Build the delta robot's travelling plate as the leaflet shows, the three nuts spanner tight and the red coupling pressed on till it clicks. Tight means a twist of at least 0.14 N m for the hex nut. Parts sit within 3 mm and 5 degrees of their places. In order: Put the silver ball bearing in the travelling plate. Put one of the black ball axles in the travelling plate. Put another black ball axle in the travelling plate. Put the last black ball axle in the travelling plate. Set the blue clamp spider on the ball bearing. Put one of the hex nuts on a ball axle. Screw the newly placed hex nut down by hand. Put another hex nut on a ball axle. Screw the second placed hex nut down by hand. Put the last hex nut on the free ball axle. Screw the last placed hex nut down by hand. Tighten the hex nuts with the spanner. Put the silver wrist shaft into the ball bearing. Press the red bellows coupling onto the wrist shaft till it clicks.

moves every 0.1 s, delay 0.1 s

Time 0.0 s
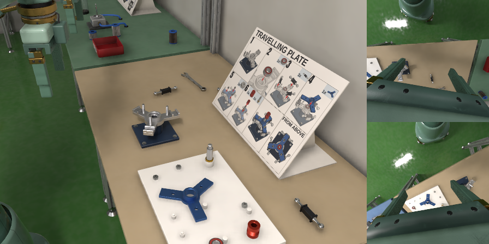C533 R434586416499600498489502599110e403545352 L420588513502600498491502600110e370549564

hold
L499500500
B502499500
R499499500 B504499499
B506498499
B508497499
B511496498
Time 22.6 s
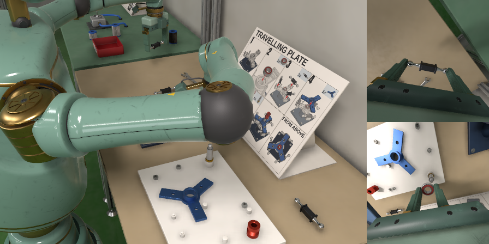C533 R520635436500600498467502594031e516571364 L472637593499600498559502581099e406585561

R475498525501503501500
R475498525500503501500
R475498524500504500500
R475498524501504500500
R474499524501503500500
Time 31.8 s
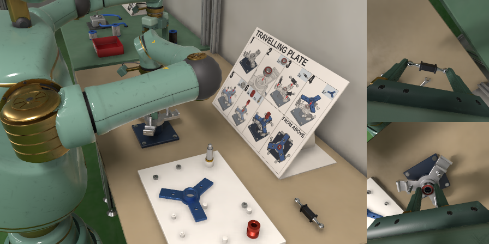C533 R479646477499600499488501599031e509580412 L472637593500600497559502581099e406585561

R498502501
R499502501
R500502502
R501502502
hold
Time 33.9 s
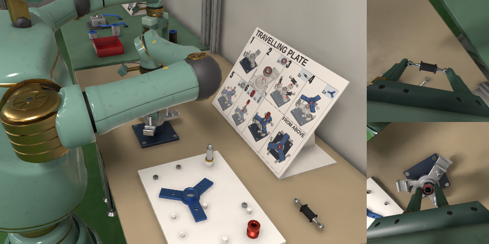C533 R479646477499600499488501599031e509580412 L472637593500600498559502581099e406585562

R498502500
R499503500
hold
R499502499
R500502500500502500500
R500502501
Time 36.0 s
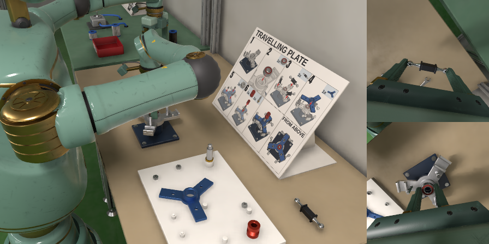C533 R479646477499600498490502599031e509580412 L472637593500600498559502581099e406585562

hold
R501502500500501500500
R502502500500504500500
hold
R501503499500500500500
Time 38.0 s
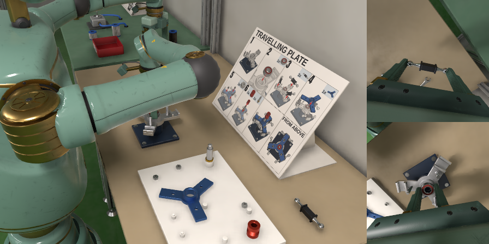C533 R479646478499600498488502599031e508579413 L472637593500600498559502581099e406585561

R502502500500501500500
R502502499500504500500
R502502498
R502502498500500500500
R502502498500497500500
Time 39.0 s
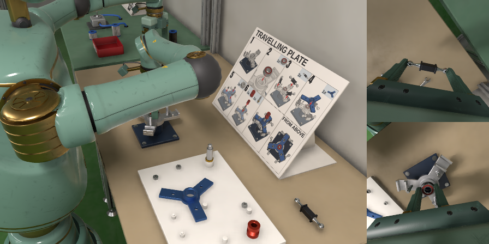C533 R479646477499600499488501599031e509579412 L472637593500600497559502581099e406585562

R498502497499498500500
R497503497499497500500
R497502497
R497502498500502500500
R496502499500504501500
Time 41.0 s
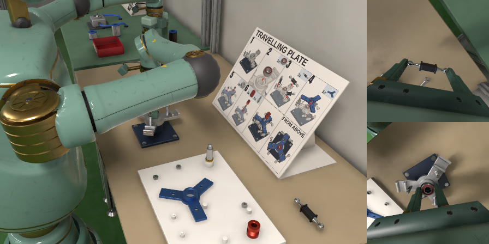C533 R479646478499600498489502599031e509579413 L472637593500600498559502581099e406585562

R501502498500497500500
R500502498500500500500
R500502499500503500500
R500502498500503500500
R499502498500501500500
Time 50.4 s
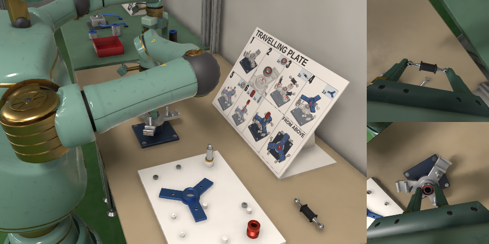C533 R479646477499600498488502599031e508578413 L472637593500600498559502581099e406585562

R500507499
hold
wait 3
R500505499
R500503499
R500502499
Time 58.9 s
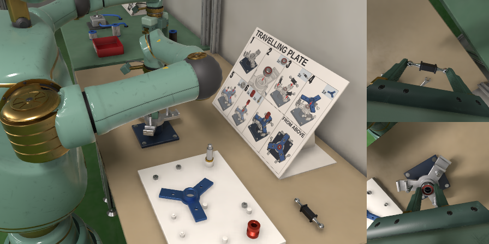C533 R479645477493600498488501599031e509579411 L472637593500600498559502581099e406585562

R499501500
R498500500
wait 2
R499500499
R498500499
hold
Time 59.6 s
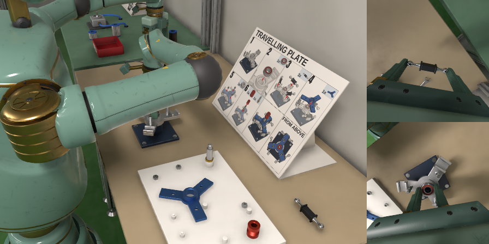C533 R479645477493600498488501599031e509579411 L472637593500600498559502581099e406585562

hold
R498501499
hold
R498500500
hold
hold
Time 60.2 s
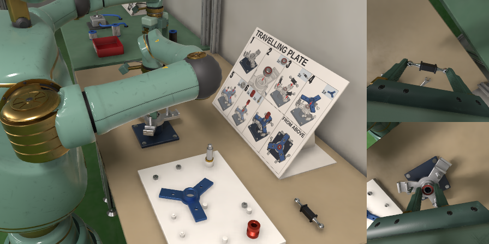C533 R478645477493600498488501599031e509579412 L472637593500600498559502581099e406585562

R499500499
hold
R499500499
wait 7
R500501500
hold
R500500500
hold
R501500500
R501501500
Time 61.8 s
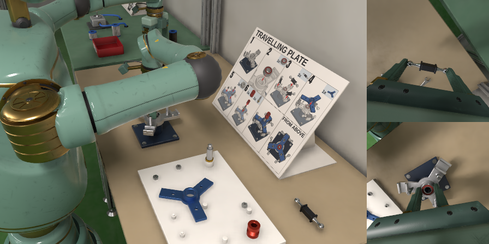C533 R478645477493600498488501599031e509579412 L472637593500600498559502581099e406585562

hold
R501501500
hold
R501500501
hold
R501500500
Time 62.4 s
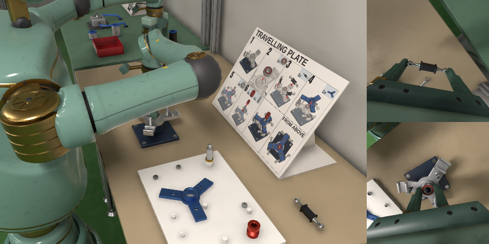C533 R478645478493600498488501599031e509579412 L472637593500600498559502581099e406585562

hold
hold
R501501500
hold
R501500500
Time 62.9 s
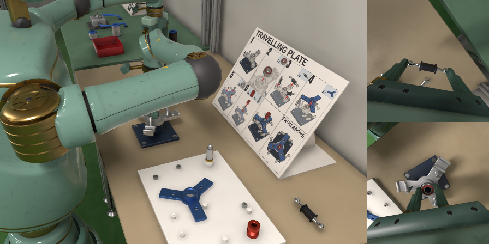C533 R479645478493600498488501599031e509579412 L472637593500600498559502581099e406585562

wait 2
R501501500
hold
R501500500
R502500500
hold
R501501500
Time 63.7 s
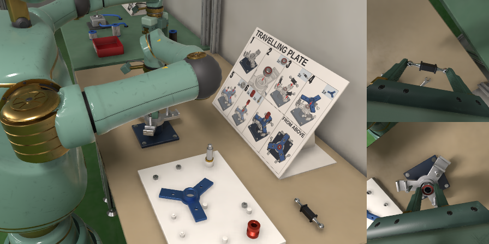C533 R479645478493600498488501599031e509579412 L472637593500600498559502581099e406585562

R501501500
hold
hold
R501500500
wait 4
R501501500500500499500
hold
R501502500500500499500
R500502500500500499500
R500502499500500498500
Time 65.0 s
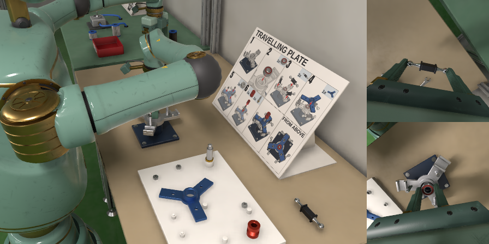C533 R479645478494600498488501599031e509579412 L472637593500600498559502581099e406585562

hold
R500501499500500499500
R500501499500500499500
hold
R500502499500500499500
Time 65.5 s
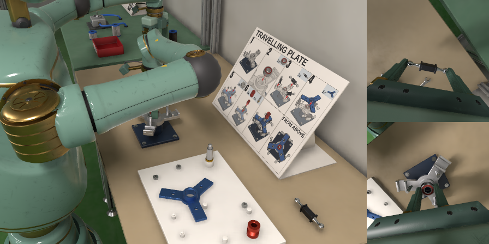C533 R479646478496600498488502599031e509579412 L472637593500600498559502581099e406585562

R500502499500500498500
hold
R500502499500500499500
hold
hold
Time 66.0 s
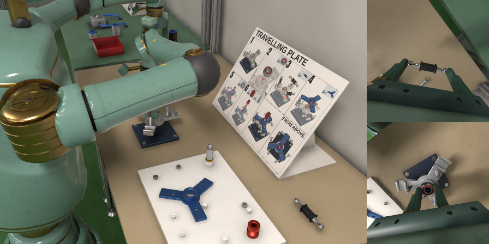C533 R479646478499600498488502599031e508578413 L472637593500600498559502581099e406585562

R500501499
hold
R500502499
hold
hold
hold
R500501499
hold
R500502499
hold
hold
hold
hold
R500501499
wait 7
R500500498
hold
R499501499
hold
hold
R499500499
R499500499500500500500
hold
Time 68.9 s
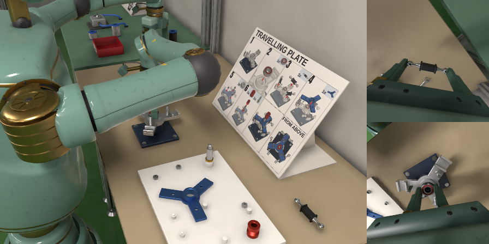C533 R479646477499600498488502599031e508578412 L472637593500600498559502581099e406585562

R499501499
hold
hold
hold
hold
R499500499
hold
hold
R500501499
hold
hold
hold
R500500499
hold
hold
R500501499
hold
hold
hold
R499500499
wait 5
R500500500
hold
hold
hold
R500500501
hold
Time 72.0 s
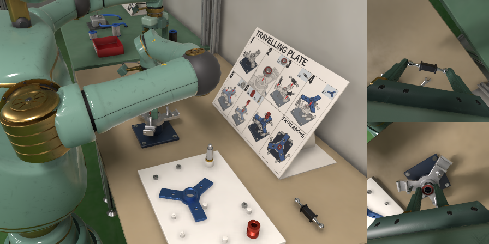C533 R479646477499600498488502599031e509578412 L472637593500600498559502581099e406585561

hold
hold
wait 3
R499500499500500500514
R499500499500500500507
R500500500
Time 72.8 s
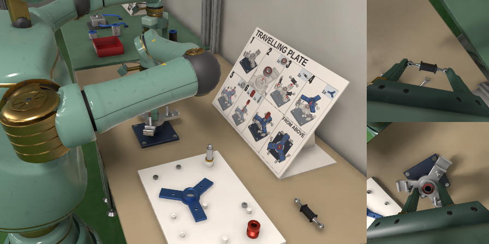C533 R479646477499600498488502599045e508578412 L472637593500600498559502581099e406585562

hold
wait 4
R500498500
R500496500
R499495500
R499495499500500500491
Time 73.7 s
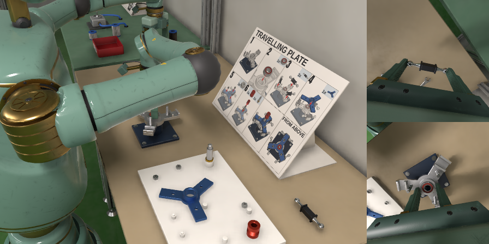C533 R479645477499600498488502599038e508577412 L472637593500600498559502581099e406585562

R499496499
R500498499500500500493
R500499500
R499499500500500500491
hold
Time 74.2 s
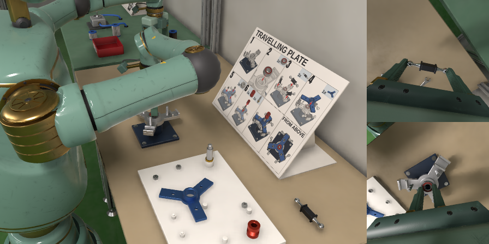C533 R479644477499600498488502599013e508576412 L472637593500600498559502581099e406585562

R499499499500500500494
hold
hold
R500500500
R500501500
hold
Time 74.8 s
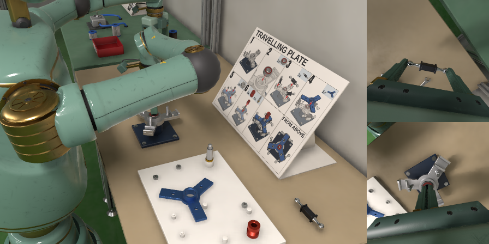C533 R479643477499600498488502599004e508576412 L472637593500600498559502581099e406585562

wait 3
R500501499
hold
R499501499
R499501500
R500502500
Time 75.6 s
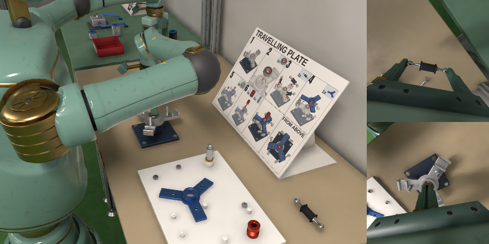C533 R479644477499600498488502599004e508577412 L472637593500600498559502581099e406585562

hold
R500501499
R499501499
R499502499
hold
R499503499
R499504499
R499505499
hold
R499506499
R500500500
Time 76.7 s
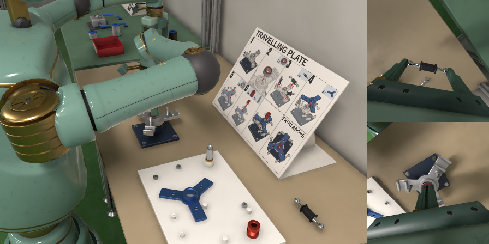C533 R479645477499600498488501599004e508577413 L472637593500600498559502581099e406585562

hold
hold
R499500499
hold
hold
R499492499500500500505 L499499496
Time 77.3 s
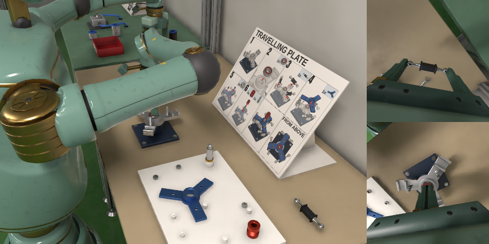C533 R479645478499600498488502599004e508577413 L472637593500600498559502581099e406585562

R499483499500500500507 L499499491
R500474498 L498498486
R502470496500501500508 L498498483
R505475491500506500500 L498498480
R509482486500512500509 L498498477
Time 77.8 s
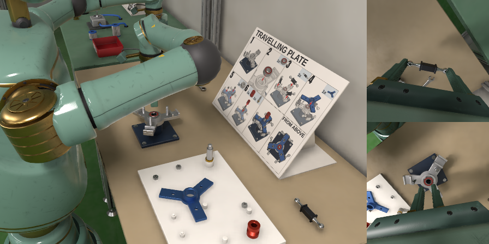C533 R480634476499600498490501599019e508571411 L471637587500600498559502581099e403585562

R512490480500516500500 L498498476500501500500
R513495477500518500508 L498498476
R514498477500519500500 L497498476
R514498478500519500509 L497498477
R514498477499519500500 L497498477499501500500
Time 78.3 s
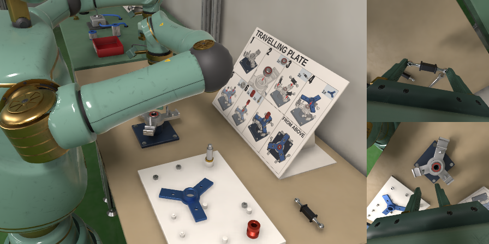C533 R487630466498600499521501598045e513569400 L470636574500600498559501580099e399584563

R515497476499519500509 L497498477
R515497477500519500500 L497498477
R514497478500518500508 L498499477
R514498477499518500500 L498499477
R515498477499518500507 L498498477
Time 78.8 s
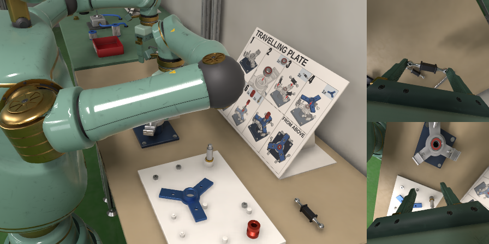C533 R494629453498600500553501585062e516569386 L469636562500600498560502580099e396584563

R516498476500518500500e503505473 L498497476
R517499475500519500504 L498498476
R520500475500519500500 L498499477500501500500e501496500
R522500475499518499504 L498498477
R523501474499518499500 L498498477
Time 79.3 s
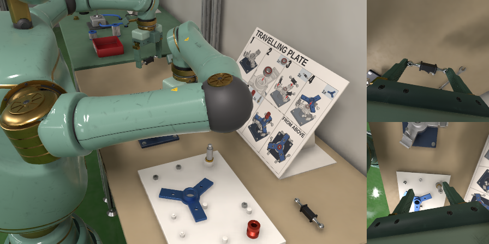C533 R504629440498600501578501562077e517571371 L468635550500600498561501580099e396583563

R523501474500518500505 L498499477
R523501475500519500500 L498498477499501501500
R523501475500519500504 L497498477
R523501474500518500500 L497498477
R523501474499518500504 L498499477
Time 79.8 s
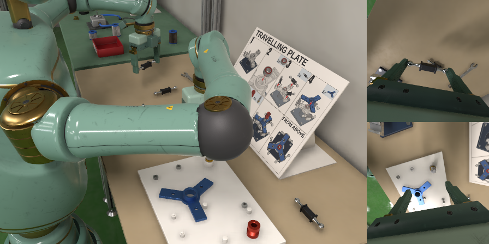C533 R518629425498600501596502529086e515574353 L467635537499600498561502579099e399582563

R524501475499518500500 L498499477
R524501475500519499505 L497499477
R523501474500519499500 L497498477500501500500
R523501474500518500504 L497498477
R523501475499518500500 L498498477
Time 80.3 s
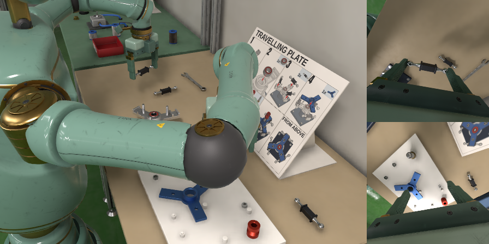C533 R529630413498600502600502498099e512575344 L466634526499600498562502579099e402581562

R524501475499519500504 L498498477
R524500474500519499500 L498499477
R523500474500518499505 L498499477
R523501474500518500500 L498500477
R523502476500518500500 L499501477500501500500
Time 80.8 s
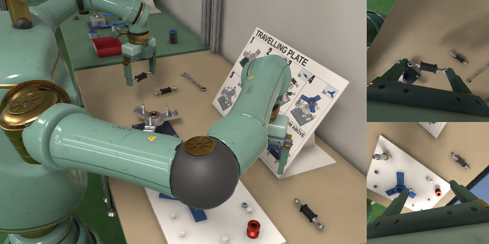C533 R541631400499600502594502465108e508577337 L465634514499600498562502579099e409579561

R524504480499518499500 L499502478
R525508485499519499500 L499503478
R527513493500519500500 L499504478
R528518499500518500500 L500505478
R529520503500518499500 L500504477
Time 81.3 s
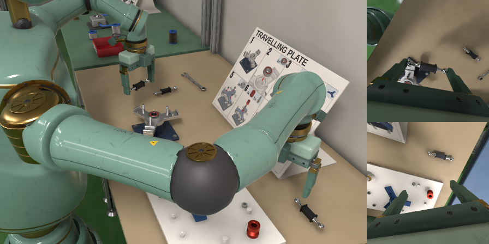C533 R555635392499600502576502435108e508579336 L465636502499600498562502578099e417578558

R528521504500518499500 L500504478
R526520504500517499500 L499504479
R525518504500516499500 L499504480
R522515504500514499500 L499503483
R518512504500511499500 L500502486
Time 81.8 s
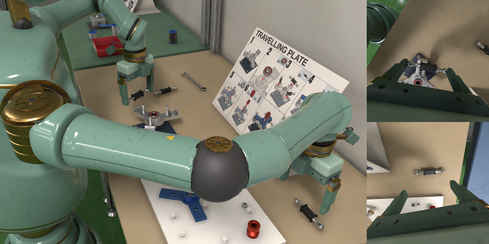C533 R569646394499600502552502415108e514585347 L465639491499600498562502578099e427578554

R513509503500508499500 L500502489
R509506502500506499500 L500501492
R504503501
hold
hold
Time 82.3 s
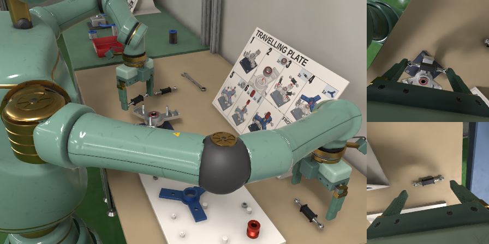C533 R574650395500600502542502409108e516587354 L465640486499600498562502578099e432578551

R500499500
hold
R500501500 L500500500
R500502500 L500501500
R500505499 L500502499
R500507499 L500503499
